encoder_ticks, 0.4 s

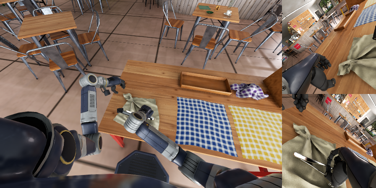R joints -25 17 -42 90 -30 -96 78, 383 55 24, 7 -2 -100, 95 -29 7, 0, tips 18 38 107, 22 49 107, 7 45 63, -10 43 56, -22 42 51. L joints 33 19 -13 92 42 -82 -50, 516 249 82, 13 -10 -99, -81 57 -17, 40, tips 15 -19 124, 21 -74 125, 4 -75 125, -13 -75 122, -27 -77 110. Torso joints 589. Base. Head 12 54. Camera 104 16 660, 57 12 -81, 20 -98 0
1763,2239,1573,3076,1708,951,2937,0,18,38,107,22,49,107,7,45,63,-10,43,56,-22,42,51,2423,2268,1903,3100,2521,1118,1480,40,15,-19,124,21,-74,125,4,-75,125,-13,-75,122,-27,-77,110,589,0,0,2048,2179,2667

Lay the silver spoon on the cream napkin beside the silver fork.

1762,2228,1571,3053,1702,976,2954,0,19,51,97,20,42,103,7,45,64,-10,43,56,-21,42,52,2423,2268,1903,3100,2521,1118,1480,40,15,-19,124,21,-74,125,4,-74,125,-13,-75,122,-27,-78,110,589,0,0,2048,2178,2667
